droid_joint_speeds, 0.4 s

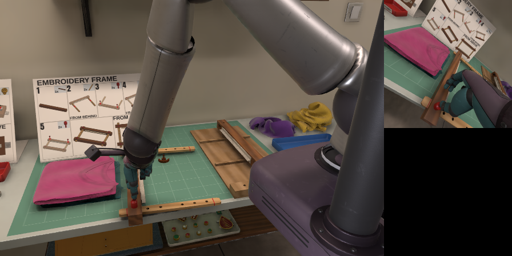R joints -74 55 -24 107 105 -16 -38, 417 336 70, 3 2 -100, 99 -11 2, 30, tips 15 24 124, 23 69 125, 6 70 125, -10 40 66, -22 39 59. Torso joints 770. Base. Camera -244 441 538, 85 -35 -40, -37 -93 2

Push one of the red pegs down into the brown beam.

[0.00, 0.02, 0.00, -0.01, -0.01, 0.01, 0.02, 0.68, 0.000, 0.000, 0.000, 0.000, 0.000, 0.000, 0.000, 0.000, 0.000, 0.000, 0.000, 0.000, 0.000, 0.000, 0.000, 0.000, 0.000, 0.000, 0.000]
